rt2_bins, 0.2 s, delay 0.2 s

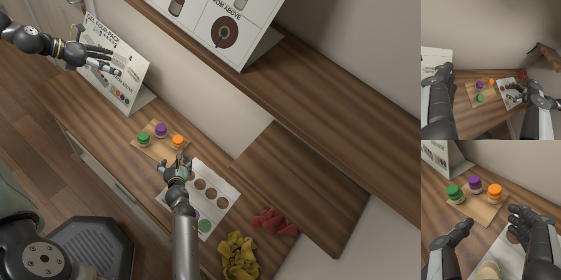R 549 -92 131, 53 60 -60, 75 -66 1, 62, tips 0 -41 145, 23 39 146, 0 39 147, -23 40 147. L 531 235 410, 75 -47 -46, -28 -86 42, 126, tips 0 76 145, 23 -74 147, 0 -74 147, -23 -74 147. Base. Camera 214 -388 1105, 46 24 -86, 69 -70 17

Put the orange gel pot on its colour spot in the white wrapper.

0 153 150 126 128 128 127 127 128 128 128 128 128 128 128 128 128 128 128 128 128 128 128 128 128 128 0 128 128 128 128 128 128 128 128 128 128 128 128 128 128 128
